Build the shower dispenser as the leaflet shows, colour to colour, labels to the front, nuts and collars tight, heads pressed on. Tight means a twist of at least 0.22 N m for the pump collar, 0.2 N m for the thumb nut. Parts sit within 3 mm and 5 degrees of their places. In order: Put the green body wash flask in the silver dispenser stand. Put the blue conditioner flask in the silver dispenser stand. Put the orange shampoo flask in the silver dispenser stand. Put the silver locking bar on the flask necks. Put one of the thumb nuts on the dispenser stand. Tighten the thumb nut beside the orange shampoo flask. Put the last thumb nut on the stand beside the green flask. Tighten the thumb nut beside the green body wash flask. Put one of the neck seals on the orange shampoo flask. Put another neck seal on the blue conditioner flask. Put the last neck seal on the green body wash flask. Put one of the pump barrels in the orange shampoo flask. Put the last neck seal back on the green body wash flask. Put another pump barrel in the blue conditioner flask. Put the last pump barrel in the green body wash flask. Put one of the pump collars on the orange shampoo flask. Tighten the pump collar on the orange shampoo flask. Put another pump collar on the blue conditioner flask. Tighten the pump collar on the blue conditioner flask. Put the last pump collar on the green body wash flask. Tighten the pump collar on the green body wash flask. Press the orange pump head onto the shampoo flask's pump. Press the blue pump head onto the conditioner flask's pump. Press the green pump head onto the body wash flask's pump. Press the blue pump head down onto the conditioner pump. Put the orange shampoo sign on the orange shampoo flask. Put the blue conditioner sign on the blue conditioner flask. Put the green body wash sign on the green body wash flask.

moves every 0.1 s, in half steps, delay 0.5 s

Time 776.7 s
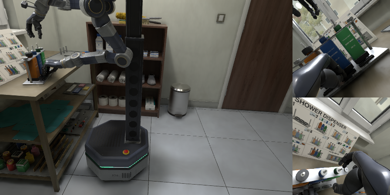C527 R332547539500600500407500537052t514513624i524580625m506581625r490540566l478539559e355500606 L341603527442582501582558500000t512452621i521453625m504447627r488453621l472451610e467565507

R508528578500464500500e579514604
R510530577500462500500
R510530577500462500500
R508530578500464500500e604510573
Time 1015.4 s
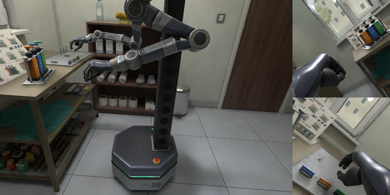C527 R354586624452588500412452500014t517547621i521576625m504576625r490538559l478537554e478564618 L430580455442582500582558500000t514452623i521445625m504449625r487449622l472447609e555531459

hold
hold
R500522496
R498546496
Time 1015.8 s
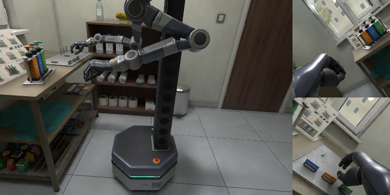C527 R354593624452587500413452500014t517547621i521576625m504576625r490538559l478537554e479564618 L430580455442582500582558500000t514452623i521445625m504449625r487449622l472447609e555531459

R498546496
R500536498
R502528500
R502520500
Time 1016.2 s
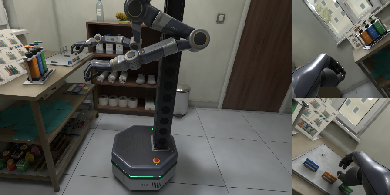C527 R354595624452588501412452501014t517547621i521576625m504576625r490538559l478537554e479565617 L431580455442582500582558500000t514452623i521445625m504449625r487449622l472447609e555531459

R502510500500502500500
hold
Rt500501500
Rt500502500
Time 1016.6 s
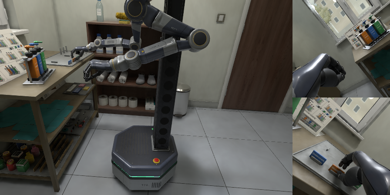C527 R354604624452588501412452501014t517547621i521576625m504576625r490538559l478537554e478564617 L430580455442582500582558500000t514452623i521445625m504449625r487449622l472447609e555531459

Rt500503499
hold
Rt501502499i500498501m499497501
Rt503510495
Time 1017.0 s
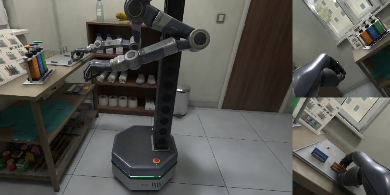C527 R354606624452588501412452502012t517549621i521576625m504576625r490538559l478537554e478565617 L431580455442582500582558500000t514452623i521445625m504449625r487449622l472447609e555531459

Rt503511495
Rt503510495i500497500m500497500
Ri500496500m500497500
Rt500503498m500497500
Rt499503498i500497500m500497500
Ri500496500m501497500
hold
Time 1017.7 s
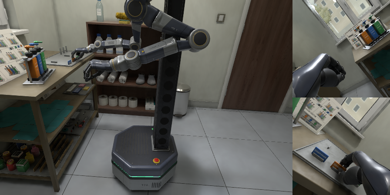C527 R354605624452588501412452502000t520558617i521574626m503573626r490538559l478537554e478565617 L431580455442582500582558500000t514452623i521445625m504449625r487449622l472447609e555531459

Rm501497500
Rm501496500
Rt500503498
hold
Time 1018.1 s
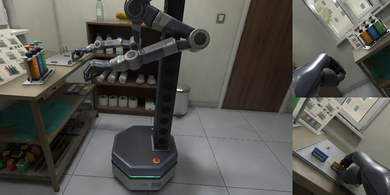C527 R354605624452588501412452502000t519559616i521572627m503571626r490538559l478537554e478565617 L430580455442582500582558500000t514452623i521445625m504449625r487449622l472447609e555531459

hold
hold
R502500500
hold
hold
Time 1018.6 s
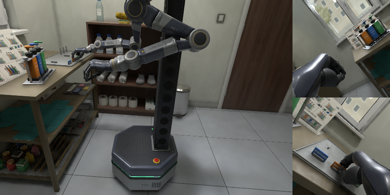C527 R354605624452588501412452502000t519559616i522572627m505569627r490538559l478537554e478565617 L430580455442582500582558500000t514452623i521445625m504449625r487449622l472447609e555531459

R500484500
R502466496
R502450482500498500500
R502444466502496500500
R499460434504494500500
R496480408504494500500
R497492394504492500500
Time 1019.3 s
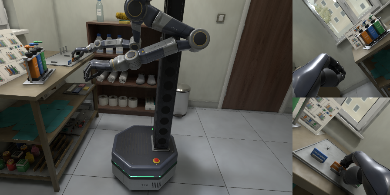C527 R354602623452588501412452502000t520559616i522572627m505569627r490538559l478537554e478565616 L430580455442582500582558500000t514452623i521445625m504449625r487449622l472447609e555531459

R497496394504490500500
R495498394504492500500
R495500392504492500500
R497498392504490500500
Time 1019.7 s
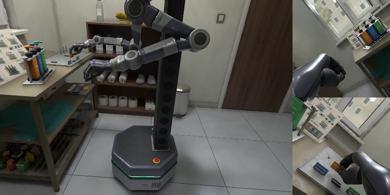C527 R353594610452588501412452497000t520559616i522572627m505569627r490538559l478537554e478569608 L431580455442582500582558500000t514452623i521445625m504449625r487449622l472447609e555531459

R499494396504490500500e482502480
R497494396504492500500e476500486
R497498396504492500500
R497500396504490500500
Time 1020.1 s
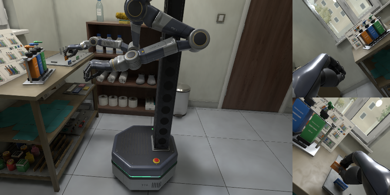C527 R352594586453588501412453490000t520559616i522572627m505569627r490538559l478537554e475573598 L430580455442582500582558500000t514452623i521445625m504449625r487449622l472447609e555531459

R497498394504490502500
R497500394504492502500
R499504396504492500500
R495504398504490500500
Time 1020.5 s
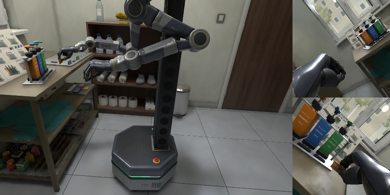C527 R351593563453588500413454483000t520559616i522572627m505569627r490538559l478537554e470573594 L430580455442582500582558500000t514452623i521445625m504449625r487449622l472447609e555531459

R494508402504490502500e442480480
R491516416502492502500
R489520433502494500500
R491518451
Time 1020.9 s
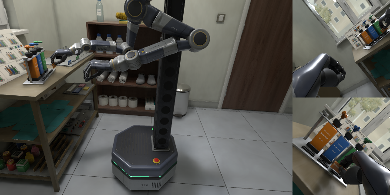C527 R350594539454589500414455475000t520559616i522572627m505569627r490538559l478537554e461572590 L430580454442582500582558500000t514452623i521445625m504449625r487449622l472447609e555531459

R494514466500498500500
R498508484
hold
hold
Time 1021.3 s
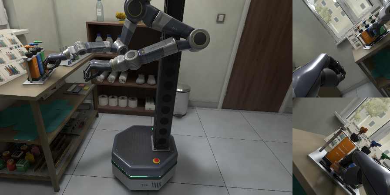C527 R348597521454589500416456469000t520559616i522572627m505569627r490538559l478537554e450568585 L430580454442582500582558500000t514452623i521445625m504449625r487449622l472447609e555531459

hold
hold
hold
R502500504
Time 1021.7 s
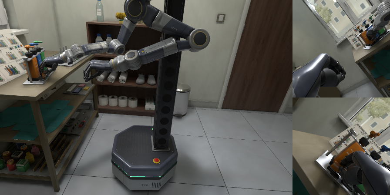C527 R347599516454589500416456468000t520559616i522572627m505569627r490538559l478537554e447567582 L430580454442582500582558500000t514452623i521445625m504449625r487449622l472447609e555531459

hold
R500498502
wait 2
R498502502498494502500
R494504503496490502500
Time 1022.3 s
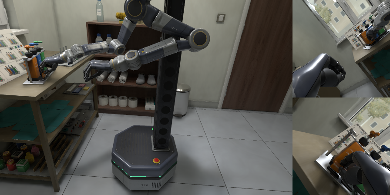C527 R347600516454589499416456468000t520559616i522572627m505569627r490538559l478537554e447567582 L430580454442582500582558500000t514452623i521445625m504449625r487449622l472447609e555531459

R496504502496492500500
R498502500
R500504500
R502504500
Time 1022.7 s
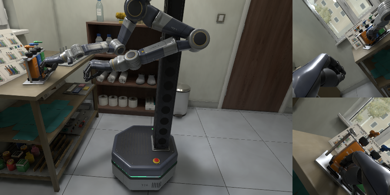C527 R347599516453588499416456468000t520559616i522572627m505569627r490538559l478537554e447567583 L430580454442582500582558500000t514452623i521445625m504449625r487449622l472447609e555531459

R502504500
hold
R502500502
R502500502
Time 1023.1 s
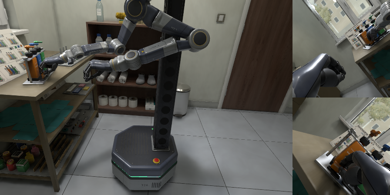C527 R346601516453588495418455465000t520559616i522572627m505569627r490538559l478537554e447567583 L430580454442582500582558500000t514452623i521445625m504449625r487449622l472447609e555531459

hold
hold
R502500498
R502502496
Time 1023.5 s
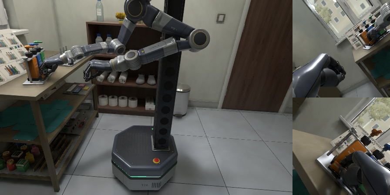C527 R346601516453588495418454465000t520559616i522572627m505569627r490538559l478537554e447567583 L430580454442582500582558500000t514452623i521445625m504449625r487449622l472447609e555531459

R500504500496498498500
R500504502491498495500
R500506504489500493500
R498506504487500493500
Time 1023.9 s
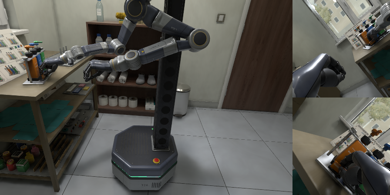C527 R346602516453588495418454465000t520559616i522572627m505569627r490538559l478537554e447567583 L430580454442582500582558500000t514452623i521445625m504449625r487449622l472447609e555531459

R500504504491500495500
R500500502
hold
hold
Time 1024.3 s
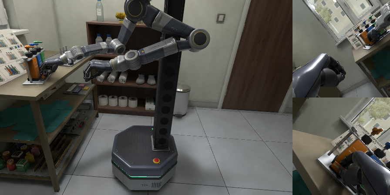C527 R346603516455589491417455466000t519558616i522572627m505568627r490538559l478537554e447567584 L430580454442582500582558500000t514452623i521445625m504449625r487449622l472447609e555531459

Rt497489505i500504500m500503500
hold
Rt497488505i500504500
Rt498492504m500503500
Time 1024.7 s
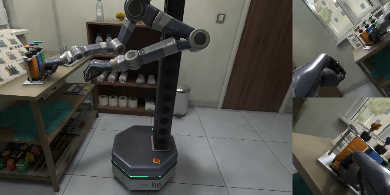C527 R346604516458590487416456468000t520558616i522572627m505568627r490538559l478537554e447566584 L430580454442582500582558500000t514452623i521445625m504449625r487449622l472447609e555531459

Rt499497501i500502499m500503499
Rt500501500m499503499
hold
Ri500499500m499503500
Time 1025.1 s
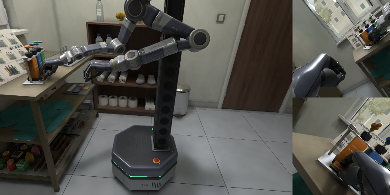C527 R345604516458590487416456468008t517550620i522575627m505571627r490538559l478537554e447566584 L430580454442582500582558500000t514452623i521445625m504449625r487449622l472447609e555531459

Rm499503499
hold
Rm500503500
Rm501505501
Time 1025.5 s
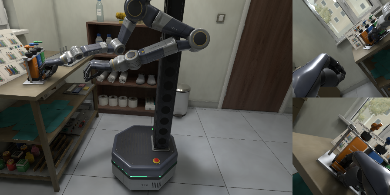C527 R346604516458590487416456468014t516546622i522577626m505573626r490538559l478537554e447566584 L430580454442582500582558500000t514452623i521445625m504449625r487449622l472447609e555531459

R500496502
R502478502m501505501
R507460505m501505501
R511454527m500505501
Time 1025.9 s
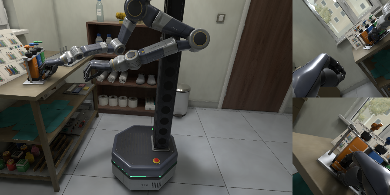C527 R346604516458590487416456468013t516547622i522576626m504573624r490538559l478537554e447566584 L430580454442582500582558500000t514452623i521445625m504449625r487449622l472447609e555531459

R516460555500502500500m499503501
R519472581498506500500m499499500e540514540
R516486597498508500500m499497499e550516539
R513494603498510502500i499501499e553514531
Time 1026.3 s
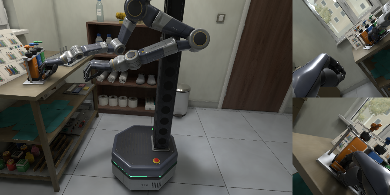C527 R346601516458590487416456468014t516547622i522576626m505575625r490538559l478537554e447566586 L430580454442582500582558500000t514452623i521445625m504449625r487449622l472447609e555531459

R509498606498512502500
R505502604500512500500
R505502604500512500500
R505500604500514502500
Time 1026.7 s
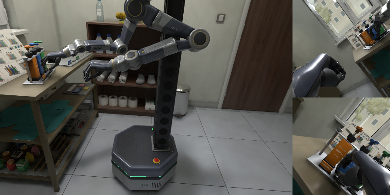C527 R349594530457590488415456471015t516547622i522576626m504579626r490538559l478537554e456569593 L430580454442582500582558500000t514452623i521445625m504449625r487449622l472447609e555531459

R507500604498514502500i500499500e534500521
R505498604498512502500e527496527
R503500604500512500500
R505500602500512500500
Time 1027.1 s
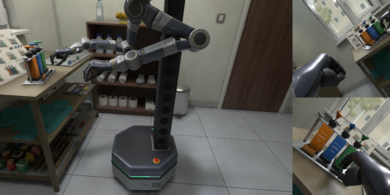C527 R350593553455589491414454479015t516547622i521577625m504577625r490538559l478537554e467571598 L430580455442582500582558500000t514452623i521445625m504449625r487449622l472447609e555531459

R507500600500512502500
R505498590500512502500
R504496578498512502500
R504498560498512500500
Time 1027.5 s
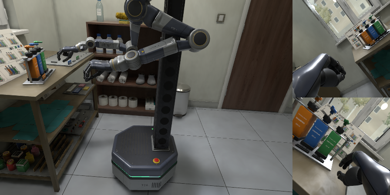C527 R351594577453588494413453488014t516547622i521576625m504576625r490538559l478537554e473571603 L430580455442582500582558500000t514452623i521445625m504449625r487449622l472447609e555531459

R504498542500508500500
R502498520
hold
R502500500
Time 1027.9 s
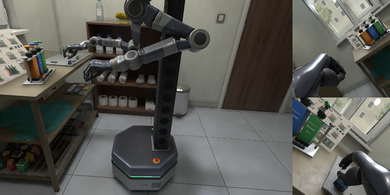C527 R352593598452588498413452496014t516547622i521576625m504576625r490538559l478537554e477569608 L430580455442582500582558500000t514452623i521445625m504449625r487449622l472447609e555531459

R502500500500502500500
hold
hold
hold
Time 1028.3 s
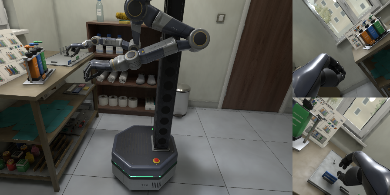C527 R352593605451587500413451501014t516547622i521576625m504576625r490538559l478537554e477569609 L430580455442582500582558500000t514452623i521445625m504449625r487449622l472447609e555531459

hold
R502498498
hold
hold
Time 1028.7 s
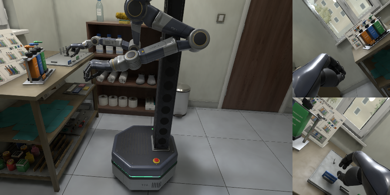C527 R352593605452587500413452501014t516547622i521576625m504576625r490538559l478537554e477569608 L430580455442582500582558500000t514452623i521445625m504449625r487449622l472447609e555531459

hold
R502520498e502500502
R502542498500502500500e504502496
R500544500
R502536498
R502528500
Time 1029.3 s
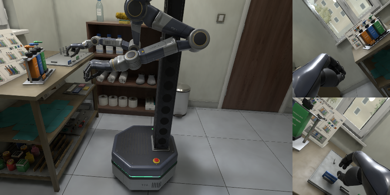C527 R352593605452587500413452501014t516547622i521576625m504576625r490538559l478537554e477569608 L430580455442582500582558500000t514452623i521445625m504449625r487449622l472447609e555531459

R502520502
R502510502
hold
hold
